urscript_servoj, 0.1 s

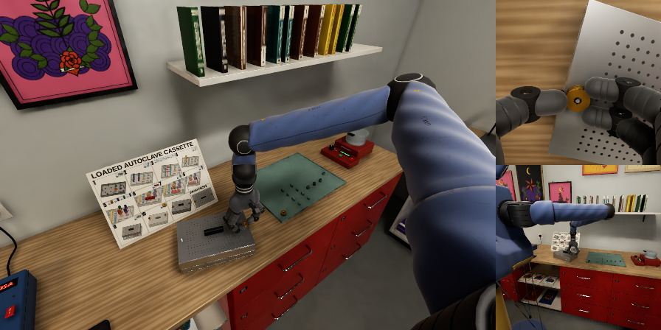R joints 96 48 -111 117 -73 -4 64, 649 -264 70, 0 1 -100, -7 100 1, 14, tips 0 -22 158, 15 15 161, -15 14 161. Torso joints 781. Base. Camera 136 -43 753, 74 -34 -59, -42 -91 0
servoj([1.6798, 0.8434, -1.9427, 2.0504, -1.2737, -0.0705, 1.1133])
rq_move(232)
set_thumb([0.000, -0.022, 0.158])
set_index([0.015, 0.015, 0.161])
set_middle([-0.015, 0.014, 0.161])
set_torso([0.781])
set_base([0.000, 0.000, 0.0000])

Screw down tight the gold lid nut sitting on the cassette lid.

servoj([1.6564, 0.8486, -1.9080, 2.0488, -1.2995, -0.0776, 1.5545])
rq_move(255)
set_thumb([0.000, -0.017, 0.156])
set_index([0.015, 0.009, 0.158])
set_middle([-0.015, 0.007, 0.157])
set_torso([0.780])
set_base([0.000, 0.000, -0.0003])
